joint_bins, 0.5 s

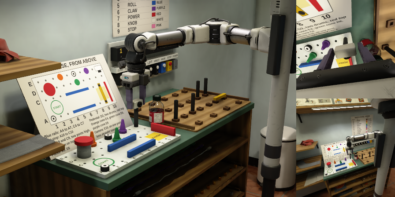R joints 2 90 -93 100 -91 87 72, 587 385 105, 0 0 -100, 43 -90 0, 65. Torso joints 649. Base. Camera -830 1109 568, 85 -46 -27, -48 -88 1

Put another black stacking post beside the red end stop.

151 146 150 149 150 145 101 150 128 128 128 128
